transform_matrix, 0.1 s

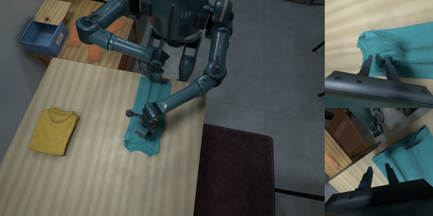R 338 -60 79, -7 -31 -95, 28 91 -32, 36. L 633 14 76, 20 -17 -96, -94 24 -24, 36. Base. Camera 774 118 884, -33 -6 -94, -28 96 4
right matrix: -0.959 0.276 -0.068 0.338 0.284 0.908 -0.310 -0.060 -0.024 -0.316 -0.948 0.079; gripper: 0.036
left matrix: -0.277 -0.939 0.202 0.633 -0.954 0.243 -0.175 0.014 0.115 -0.241 -0.964 0.076; gripper: 0.036
base: 0.000 0.000 0.000

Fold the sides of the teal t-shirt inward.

right matrix: -0.905 0.415 -0.095 0.345 0.425 0.875 -0.232 -0.069 -0.013 -0.250 -0.968 0.085
left matrix: -0.159 -0.970 0.182 0.633 -0.973 0.123 -0.197 0.020 0.169 -0.208 -0.963 0.079
